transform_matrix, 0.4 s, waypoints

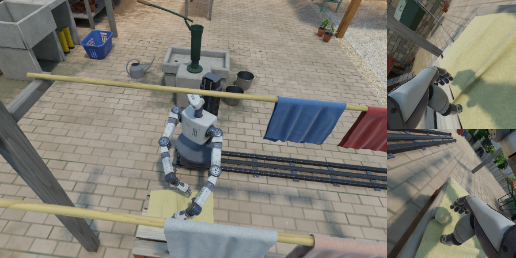R 531 239 294, 6 9 -99, -51 86 5, 74, tips 15 2 124, 21 91 126, 4 91 126, -13 92 122, -27 93 108. L 744 359 295, 17 5 -98, -51 86 -5, 67, tips 15 -6 125, 21 -88 125, 4 -88 126, -12 -89 121, -28 -90 109. Base. Camera 1311 827 2065, -57 -39 -72, -60 80 4
right matrix: -0.857 -0.511 0.060 0.531 -0.505 0.858 0.089 0.239 -0.097 0.046 -0.994 0.294; gripper: 0.074; thumb: 0.015 0.002 0.124; index: 0.021 0.091 0.126; middle: 0.004 0.091 0.126; ring: -0.013 0.092 0.122; little: -0.027 0.093 0.108
left matrix: -0.841 -0.512 0.174 0.744 -0.512 0.858 0.046 0.359 -0.173 -0.051 -0.984 0.295; gripper: 0.067; thumb: 0.015 -0.006 0.125; index: 0.021 -0.088 0.125; middle: 0.004 -0.088 0.126; ring: -0.012 -0.089 0.121; little: -0.028 -0.090 0.109
base: 0.000 0.000 0.000

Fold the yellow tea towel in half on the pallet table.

right matrix: -0.857 -0.511 0.059 0.533 -0.506 0.858 0.090 0.237 -0.097 0.047 -0.994 0.267; thumb: 0.015 0.003 0.125; middle: 0.004 0.091 0.125; little: -0.027 0.094 0.108
left matrix: -0.842 -0.511 0.174 0.746 -0.512 0.858 0.046 0.359 -0.172 -0.050 -0.984 0.266; gripper: 0.068
